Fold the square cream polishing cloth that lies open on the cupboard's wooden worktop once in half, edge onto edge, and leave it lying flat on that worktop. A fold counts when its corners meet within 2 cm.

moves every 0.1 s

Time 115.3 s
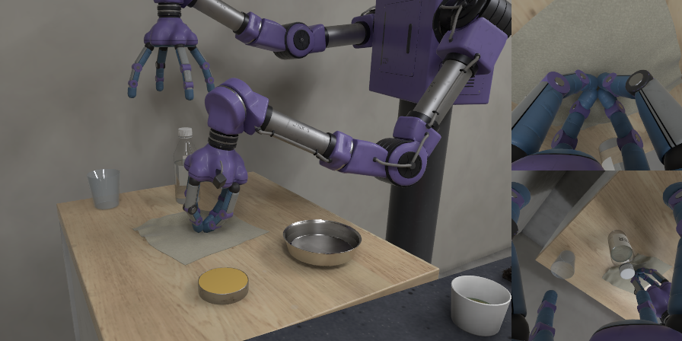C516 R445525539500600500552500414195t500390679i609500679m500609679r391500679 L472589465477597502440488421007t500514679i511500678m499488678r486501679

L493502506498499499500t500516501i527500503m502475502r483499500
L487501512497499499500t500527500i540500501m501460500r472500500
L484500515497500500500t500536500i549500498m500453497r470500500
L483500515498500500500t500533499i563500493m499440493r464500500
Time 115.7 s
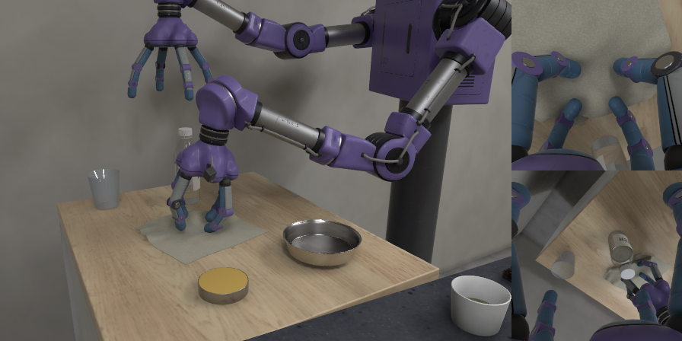C516 R445525539500600500552500414195t500390679i609500679m500609679r391500679 L466588469477597499440486421080t500549680i547499675m502450676r457500679

L483500515t500528499i556501493m499447492r466500500
L484500514499499500500t500518499i542501495m498462494
L490501509i524501498m498482499
L495501503i510500502m499497503
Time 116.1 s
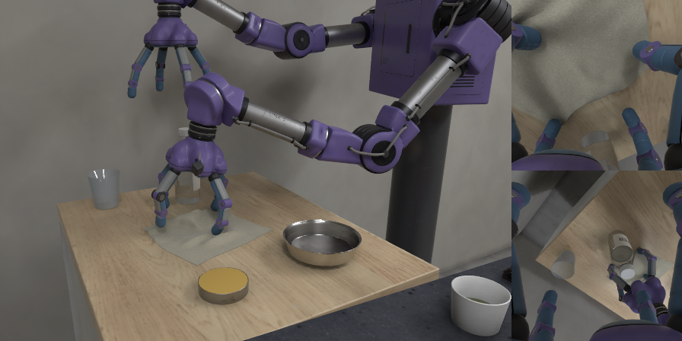C516 R445525539500600500552500414195t500390679i609500679m500609679r391500679 L461588474479598498440485421145t500571679i593500670m501407670r429500679

L496500495i502500504m499504505
L493501489i496501505m498509505
L491502486i491502505m498512505
L491503486i488502505m499513504
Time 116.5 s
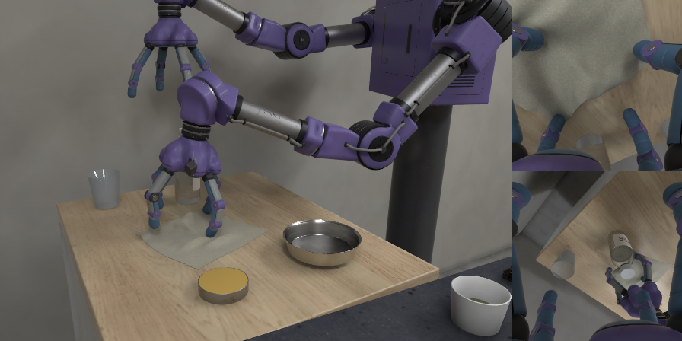C516 R445525539500600500552500414195t500390679i609500679m500609679r391500679 L458586470479598498441486421136t500572679i589499676m499416677r428500679

L491503486i486503505m500512504
L492501486i486502504m500511503
L494492491i487502503m500509502
L498480497i490501502m501507501
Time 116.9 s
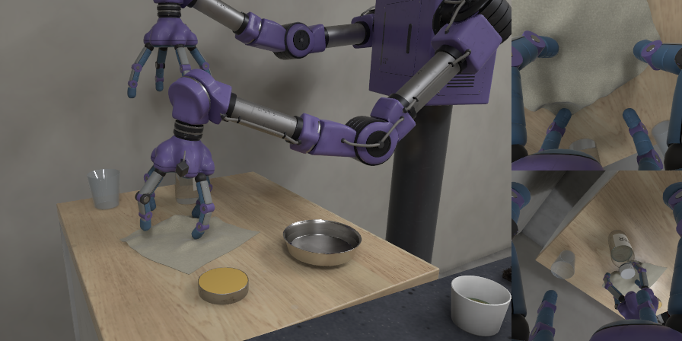C516 R445525538500600500552500414195t500390679i609500679m500609679r391500679 L455584465479598498441486421124t500572679i573501680m499429680r428500679

L500473500i496500500m501502500
L500476500i500499499m501499499
L499487499
L500495500m500498499
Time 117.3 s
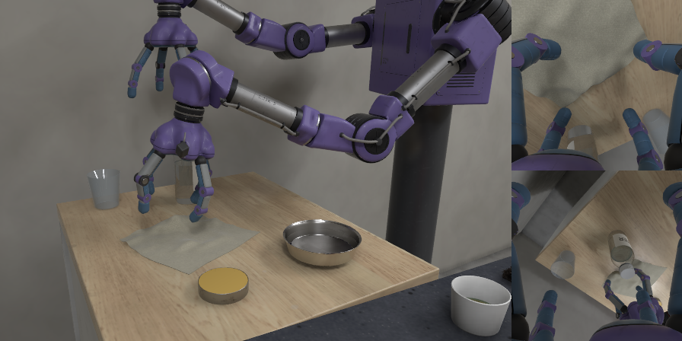C516 R445525538500600500552500414195t500390679i609500679m500609679r391500679 L455576465478597498441485421124t500572679i571500680m500429679r428500679

hold
L500500500
L500500501500499500500t500494500i494500499m500506500r506500500
L502501505500493500500t500488500i488500499m500512500r512500500
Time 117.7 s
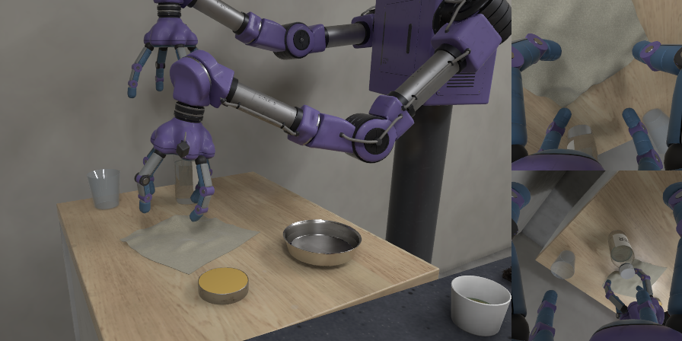C516 R445525538500600500552500414195t500390679i609500679m500609679r391500679 L455576465478597498442485420118t500569679i569500679m500431679r431500679

L505502509499487501500t500488500i488500500m500512500r512500500
L507503512498484501500t500488500i488500500m500512500r512500500
L507503512498483501500t500488500i488500500m500512500r512500500
L506503512499483501500t500488500i488500500m500512500r512500500
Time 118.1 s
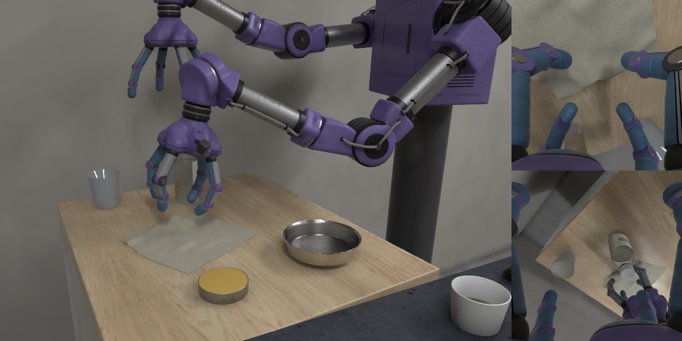C516 R445525538500600500552500414195t500390679i609500679m500609679r391500679 L458577470477597490463482409086t500552679i553500679m500446679r446500679

L506503512499483502500t500488500i488500500m500513500r512500500
L507503512498484502500t500488500i488500500m500513500r512500500
L507503512498484502500t500488500i488500500m500513500r512500500
L506503512499484502500t500490500i488500500m500512500r512500500
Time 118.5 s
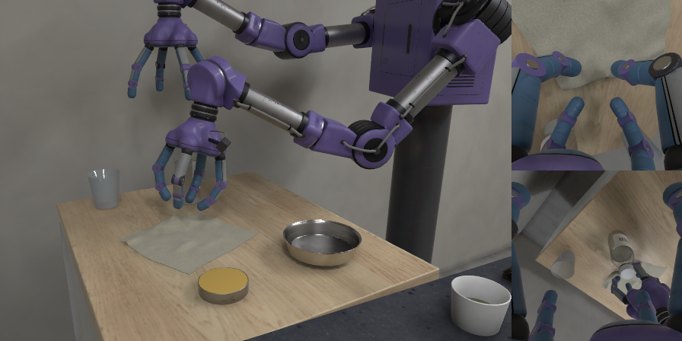C516 R445525538500600500552500414195t500390679i609500679m500609679r391500679 L461578475477596483488479403055t500537679i539500679m500462679r461500679

L506503511499485503500t500494498i491500497m500510497r509500497
L504501507499491502500t500497500i496500500m500504500r504500500
Lt500494498i491500497m500510496r509500497
Lt500487494i481500491m500519491r519500491
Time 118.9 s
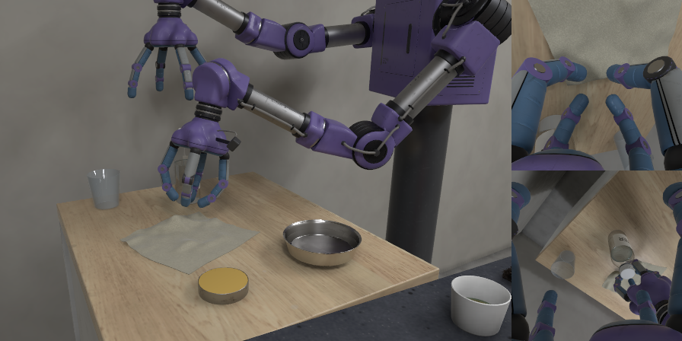C516 R445525538500600500552500414195t500390679i609500679m500609679r391500679 L462579477477595479499478402037t500529677i529500677m500473677r471500677

Lt500499500i497500499m500503499r503500499
Lt500506503i508500504m500491504r493500504
hold
L499501500t500506502i508500503m500491503r492500503
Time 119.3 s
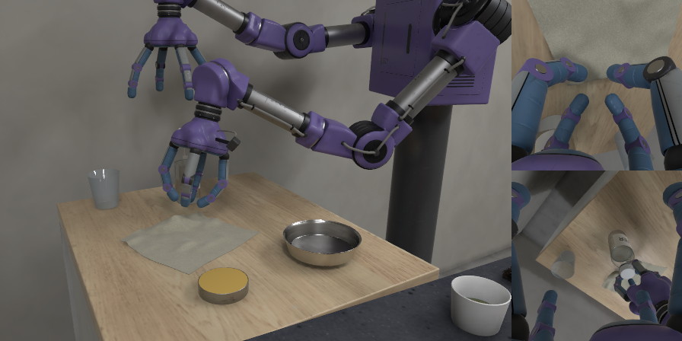C516 R445525538500600500552500414195t500390679i609500679m500609679r391500679 L462579477477595479499478402043t500532679i531500678m500469678r469500678

L499504500500499500500
L499506500
L498507500500500500500
L498507500
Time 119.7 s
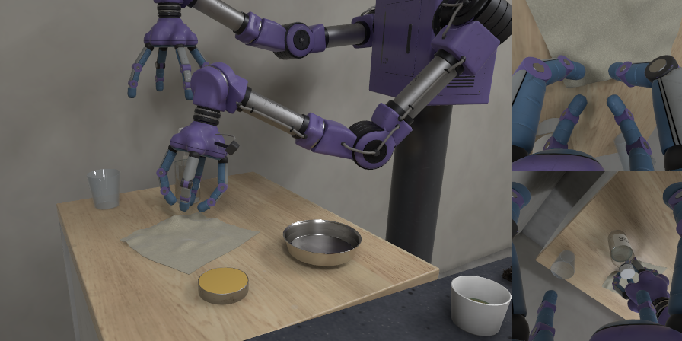C516 R445525538500600500552500414195t500390679i609500679m500609679r391500679 L461581477477595479499478402049t500535679i534500679m500466679r466500679

hold
hold
hold
L500504501
L499508501501500501500
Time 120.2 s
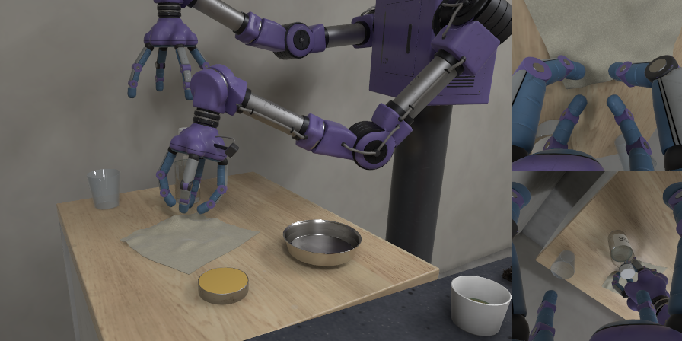C516 R445525538500600500552500414195t500390679i609500679m500609679r391500679 L461582477477595479499478402049t500535679i534500679m500466679r466500679

L499510500
L499509499502501501500
L500509500502501502500
L500508500
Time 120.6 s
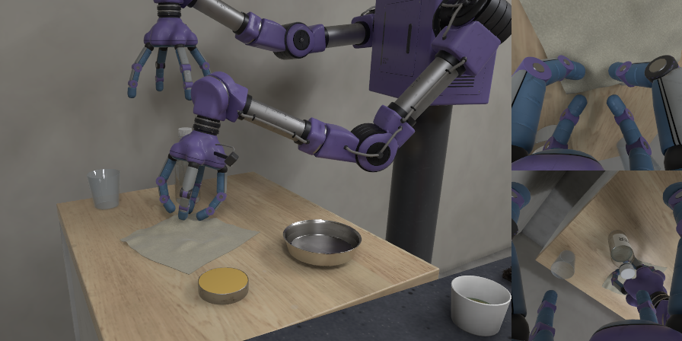C516 R445525538500600500552500414195t500390679i609500679m500609679r391500679 L461586477475595482499481402049t500535679i534500679m500466679r466500679

L500505501
L499502500
hold
L500501500i502499501
Lt500494500i497499501m500505500r505500500
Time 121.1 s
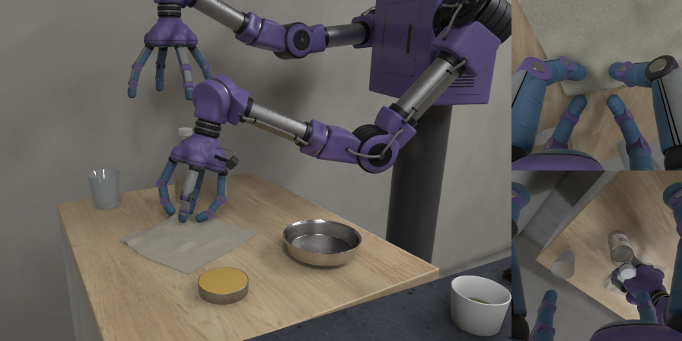C516 R445525538500600500552500414195t500390679i609500679m500609679r391500679 L461588477475595482499481402049t500535679i532501678m500466679r466500679

L503502500502500502500
L507502499503500503500t500494500i496499501m500505500r506500500
L509503498504501504500t500494500i496499501m500505500r506500500
L509503498505501504500t500494500i497500501m500505500r506500500
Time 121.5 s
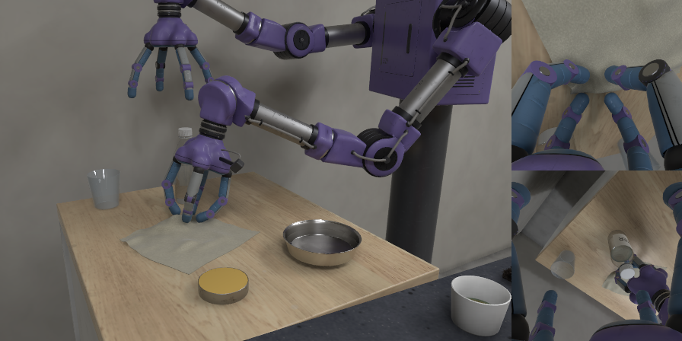C516 R445525538500600500552500414195t500390679i609500679m500609679r391500679 L463588477471595485499484401036t500527679i525500678m500471679r472500679

L509503498506501505500t500494500i497500501m500506500r506500500
L509503498507502506500t500494499i498500501m500506499r506500499
L506503499505501504500t500494499i498499501m500506499r506500499
Lt500494500i499499502m500505500r506500500
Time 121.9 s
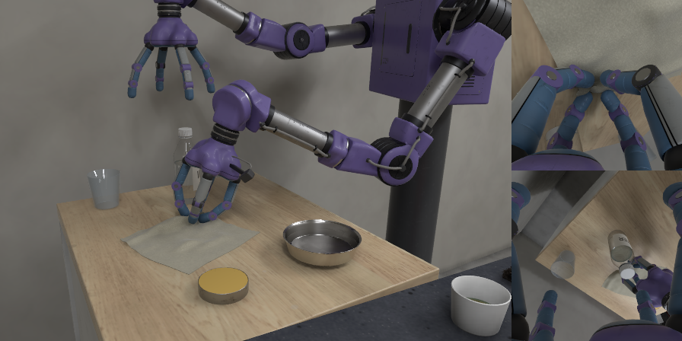C516 R445525538500600500552500414195t500390679i609500679m500609679r391500679 L466588477464593493498492400021t500519679i518500677m500478679r479500679

L500501500i499500502m500504500r505500500
Lt500495500i498500502m500505500r505500500
Li497500501m500505500r506500500
Li497500501m500505500
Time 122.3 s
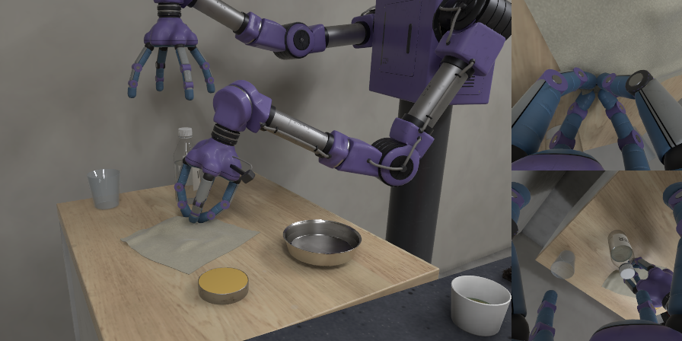C516 R445525538500600500552500414195t500390679i609500679m500609679r391500679 L466588477464593493498492400011t500513679i514501678m499483679r484500680

Lt500496498i496499498m501506497r507500497
Lt500487493i484499490m501518489r518500488
Lt500483490i477499485m501525484r525500483
Lt500487493i482499489m501520488r519500488
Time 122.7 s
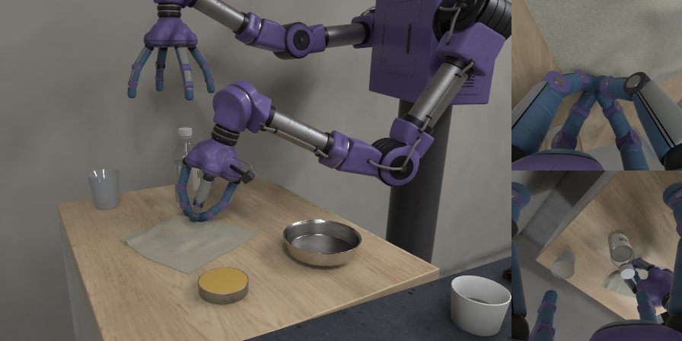C516 R445525538500600500552500414195t500390679i609500679m500609679r391500679 L466589477464593493498492400003t500509677i511501677m498487678r490499677

Lt500490494i484499491m502517490r515501491
Li486499492m502516491r514501492
L500498500t500492495i488499493m502514492r512501493
L500490499499500498500t500493496i489500494m502513493r511501494
L501481497498499496500i490500494m502512493r510501494
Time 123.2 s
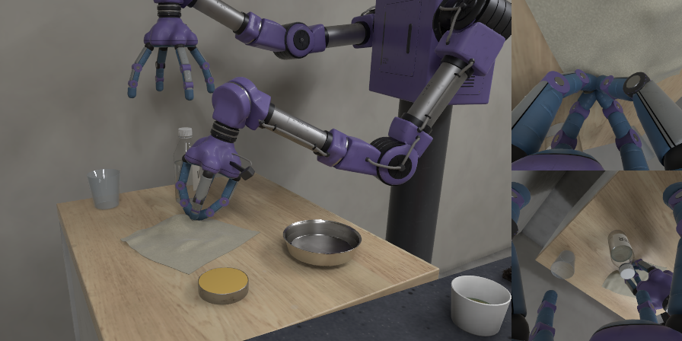C516 R445525538500600500552500414195t500390679i609500679m500609679r391500679 L466586476466594492498491400004t500510678i511501678m498486678r490499677

L504477496497498495500t500494497i490499495m502511494r509501495
L507478494497496495500i491499495m502510494
L511482492497495495500t500499500i499499500m502502499r501501500
L513484491497495495500t500502500i500499501m502502500r499501501
